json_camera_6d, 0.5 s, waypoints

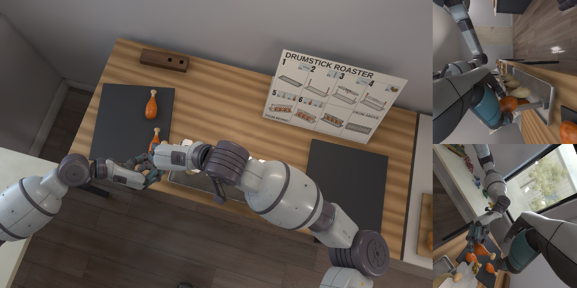R -134 22 913, -20 -17 97, -98 -5 -21, 27, tips 22 25 153, 22 91 155, 9 55 92. L -197 60 1058, 58 -43 69, -76 -58 27, 21, tips 22 -29 153, 23 -85 155, 9 -55 78. Base. Camera 1216, 0 -28 -96
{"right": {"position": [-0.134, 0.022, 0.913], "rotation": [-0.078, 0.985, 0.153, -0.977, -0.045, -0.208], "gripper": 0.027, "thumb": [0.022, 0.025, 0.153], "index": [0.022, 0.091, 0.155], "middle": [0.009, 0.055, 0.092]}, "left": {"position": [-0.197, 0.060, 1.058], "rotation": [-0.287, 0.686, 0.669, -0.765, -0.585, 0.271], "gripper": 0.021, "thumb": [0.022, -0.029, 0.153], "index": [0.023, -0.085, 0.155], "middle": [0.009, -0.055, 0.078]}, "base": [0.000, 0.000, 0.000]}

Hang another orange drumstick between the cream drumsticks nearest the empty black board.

{"right": {"position": [-0.134, 0.022, 0.913], "rotation": [-0.079, 0.985, 0.153, -0.977, -0.046, -0.207], "gripper": 0.027, "thumb": [0.022, 0.025, 0.153], "index": [0.022, 0.091, 0.155], "middle": [0.009, 0.055, 0.092]}, "left": {"position": [-0.164, 0.072, 1.013], "rotation": [-0.220, 0.458, 0.862, -0.643, -0.732, 0.225], "gripper": 0.006, "thumb": [0.023, -0.040, 0.150], "index": [0.025, -0.074, 0.153], "middle": [0.009, -0.055, 0.079]}, "base": [0.000, 0.000, 0.000]}
